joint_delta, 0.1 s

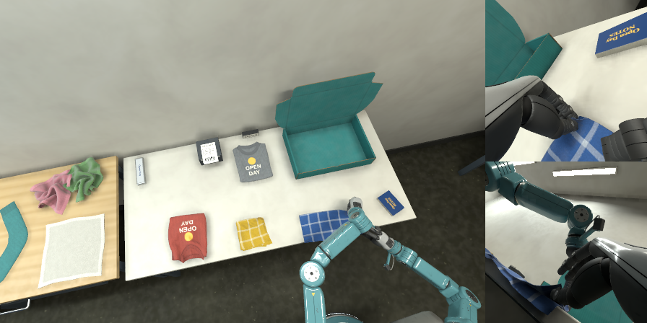R joints 37 45 -31 121 41 4 7, 595 -104 32, 67 66 -34, 24 24 94, 26, tips 15 26 125, 22 67 127, 4 67 128. L joints 111 -4 -76 59 58 -72 40, 696 -97 22, 0 0 -100, -91 41 0, 0, tips 15 -38 125, 22 -51 126, 4 -50 124. Torso joints 72. Base. Camera 430 408 1344, 43 -3 -90, -18 -98 -5

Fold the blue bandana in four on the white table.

R502498502501500495500522t500489500i499512498m500511497 L500500500500500500500501t501490497i499508497m500501500 B500500500
